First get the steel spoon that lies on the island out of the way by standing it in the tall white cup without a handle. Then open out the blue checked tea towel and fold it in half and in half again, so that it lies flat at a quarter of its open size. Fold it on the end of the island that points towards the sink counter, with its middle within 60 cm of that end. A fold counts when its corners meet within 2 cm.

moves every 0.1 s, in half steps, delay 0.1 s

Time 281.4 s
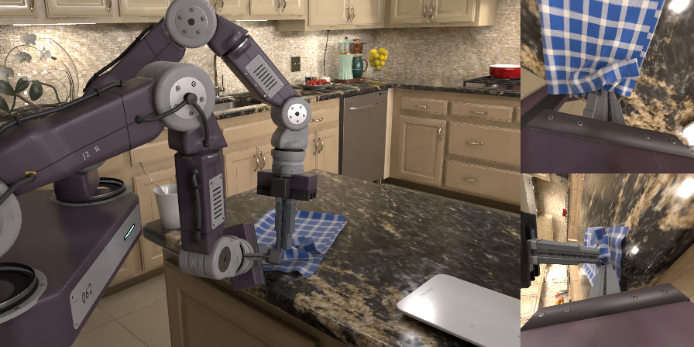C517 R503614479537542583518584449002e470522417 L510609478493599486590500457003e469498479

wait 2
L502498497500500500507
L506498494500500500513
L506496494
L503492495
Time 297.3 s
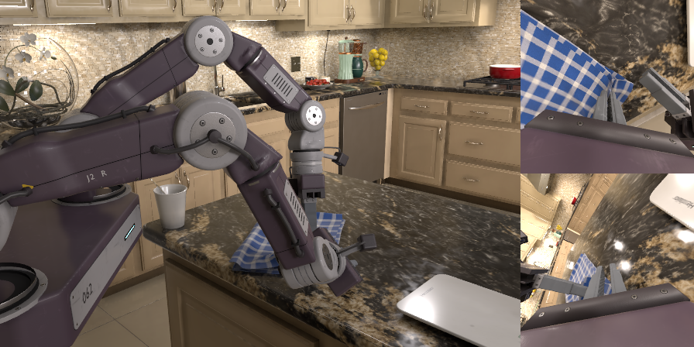C517 R541612469537541583553565445014e482531400 L524611484502595469510469405005e474507489

L498486495466504495500
L497486496470504497500
L497490496480504498500
hold
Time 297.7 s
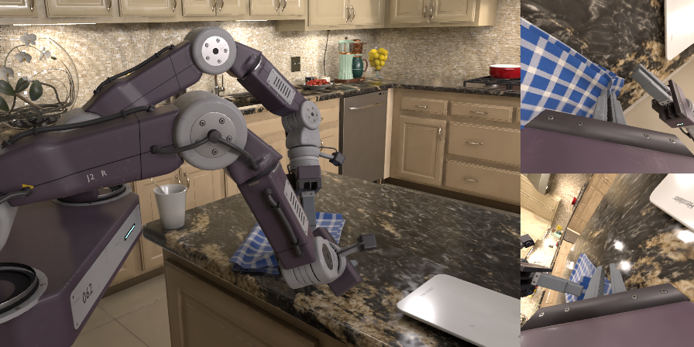C517 R541612469537541583552565445014e482531400 L524609484503587451506450413005e475512496

hold
hold
hold
hold
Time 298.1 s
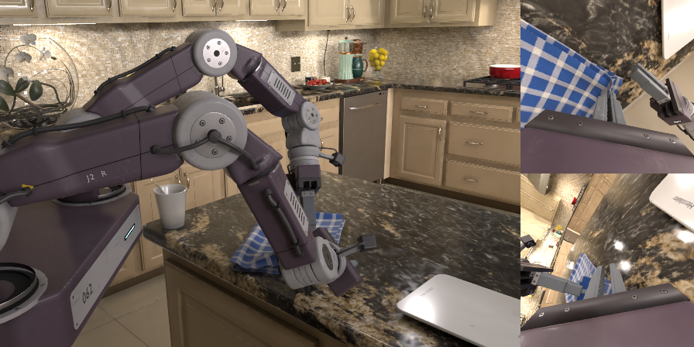C517 R541612469537541583552565445014e482531400 L524609483503587450506450414005e475512496

R470496497507500513510 L498496499489500499500
R443494496510502526500 L497494498479500497500
R430494493513502535500 L497494498474500497500
R431494496513500535506 L497494496473500499500
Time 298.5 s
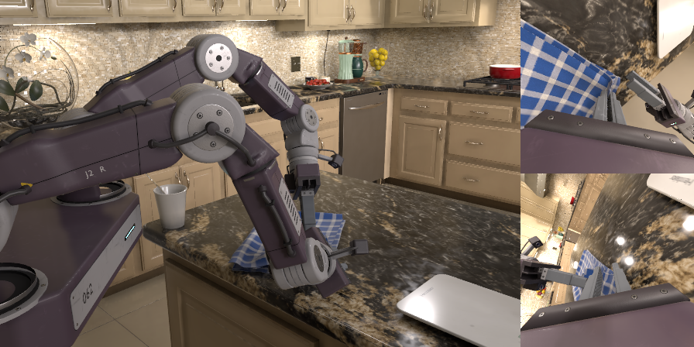C517 R532611468532541585541575448024e481527400 L524609483504580440505440420005e475516500

R443498503510496531500 L499494497473500499500
R458500513510490526500 L499494497473500499500
R463500518509486525500 L498494499474498497500
R465500517509486525500 L497492498476498498500
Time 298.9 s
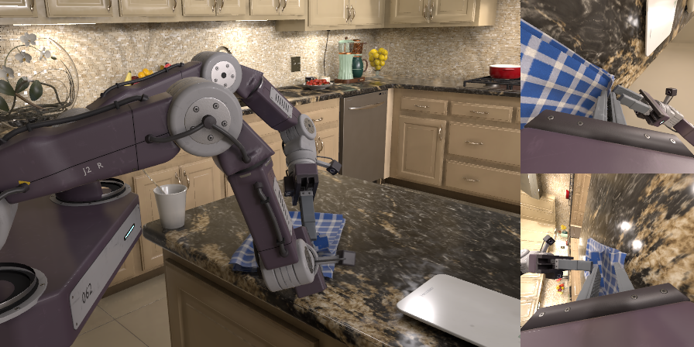C517 R522611471519541589526586456030e481527400 L524608483505567426505426433005e476525506

R465498517509486525500 L497494498485500498500
R467498514508488523500 L497496498494500499500
R477498508506492515500 L497498496
R490498501
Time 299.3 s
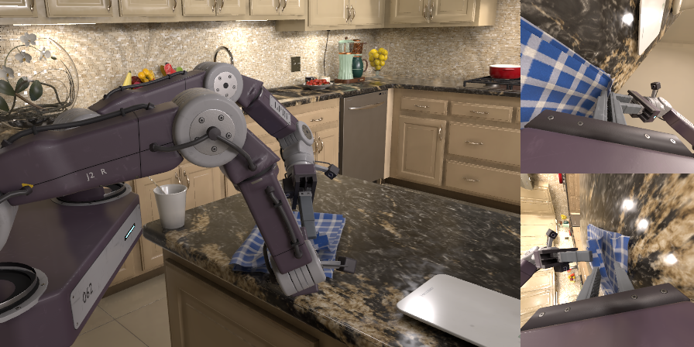C517 R516611474505538592515591462030e482530400 L524607484506562421504421439005e476528508

hold
hold
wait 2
R493492517500498496508
R488488534499498493500
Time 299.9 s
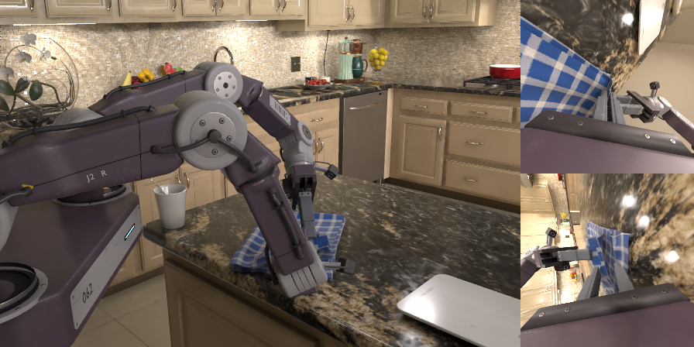C517 R516611475505538593516591462037e482531401 L524607483506562422504421438005e476528508

R485490540
R487492536501500498495
R492488518
R497486501500500500484
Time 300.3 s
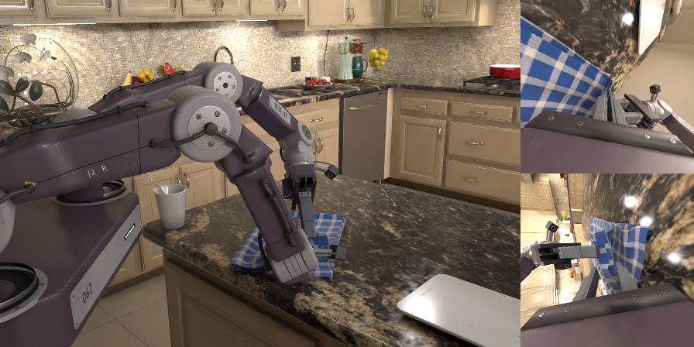C517 R514609483505537593518591462032e480529405 L524607484506562421504421438005e476528508

R501486489
R501490489500500500489
R500500491
R499506493500498500494
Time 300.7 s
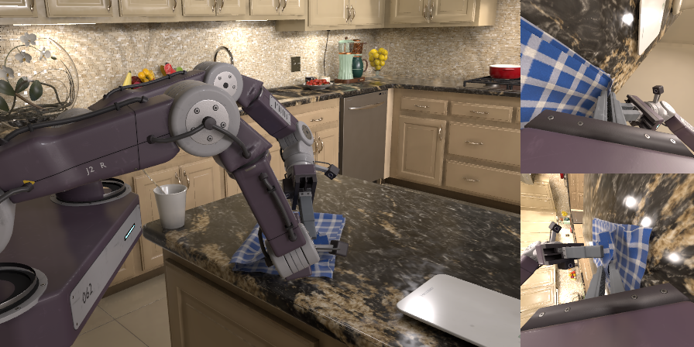C517 R514608481505538592518591462011e480528404 L524607483506562422504421438005e476528508

R499508493500500500494
R499508493
R498506495500500500500
R497504496
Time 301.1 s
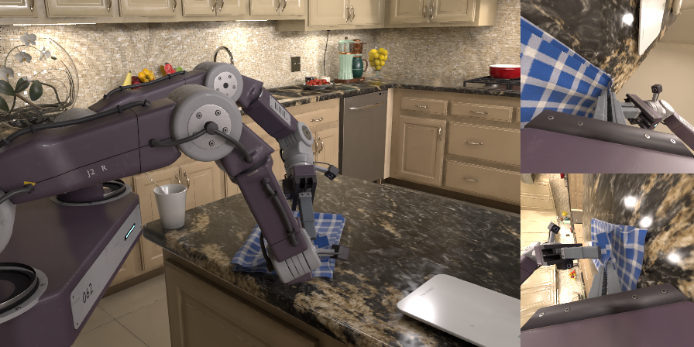C517 R515609481505537593519591463005e480530404 L524607483506562422504421438005e476528508

R497502496498500499490
hold
hold
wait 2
L498494499499500502510
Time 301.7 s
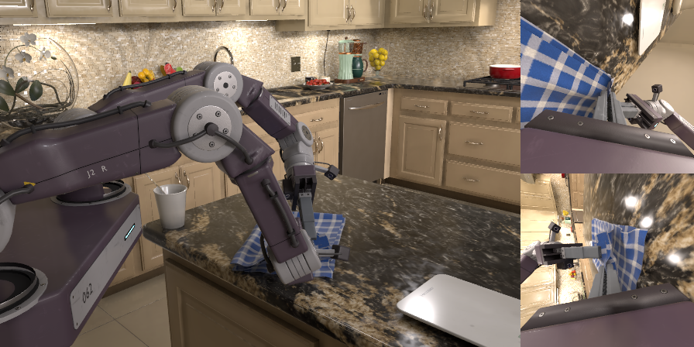C517 R515609481505537593519591463003e480529404 L524608483506562422504421438005e476528508

L498494499499500502507
hold
hold
L497498498500500500508
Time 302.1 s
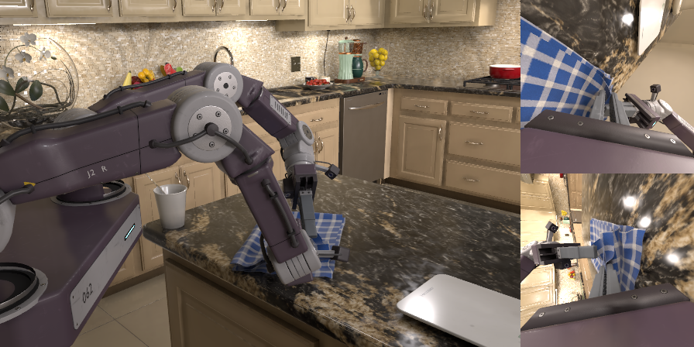C517 R514610480505538592519590462003e480529404 L524607483505562421505421439012e476529508

hold
hold
L497500496
L497496501
